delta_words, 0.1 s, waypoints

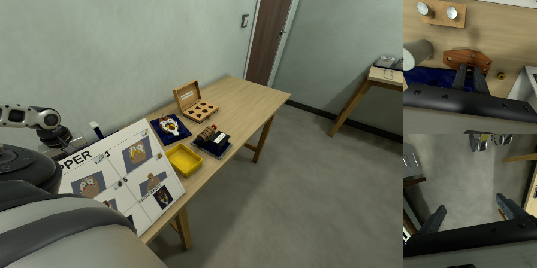R 392 75 -35, 0 100 0, -82 0 57, 110. L -438 457 346, -1 100 1, -75 0 -66, 18. Base. Head 34 42. Camera 541, 0 66 75, 100 0 0

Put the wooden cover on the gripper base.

R right 0 L up 33 ccw 1 tipright 1 close 17 B500500500 E500499
